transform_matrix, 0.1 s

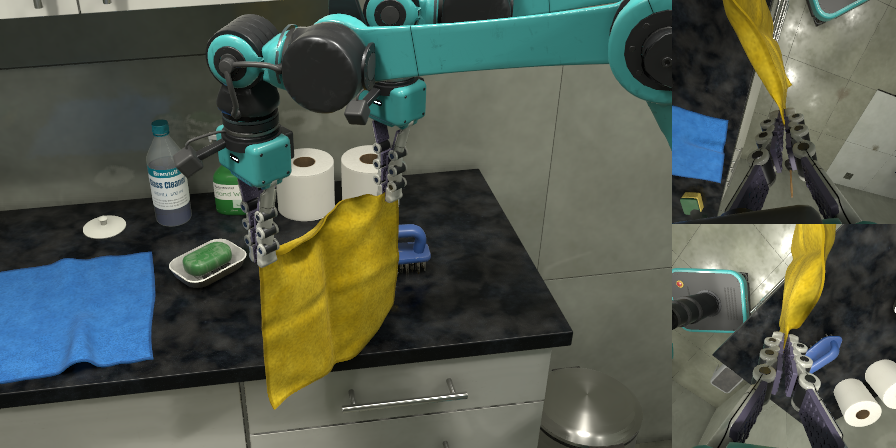R 563 128 263, 0 1 -100, 98 -18 0, 3. L 602 348 265, 0 0 -100, -97 23 0, 3. Camera -4 966 845, 52 -66 -54, -79 -61 -3
right matrix: 0.181 0.983 0.003 0.563 0.983 -0.181 0.005 0.128 0.006 0.002 -1.000 0.263; gripper: 0.003
left matrix: -0.230 -0.973 -0.001 0.602 -0.973 0.230 0.001 0.348 -0.001 0.001 -1.000 0.265; gripper: 0.003

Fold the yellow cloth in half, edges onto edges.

right matrix: 0.179 0.984 0.003 0.563 0.984 -0.179 0.005 0.128 0.005 0.002 -1.000 0.263; gripper: 0.000
left matrix: -0.231 -0.973 0.000 0.602 -0.973 0.231 0.001 0.348 -0.001 0.000 -1.000 0.265; gripper: 0.005
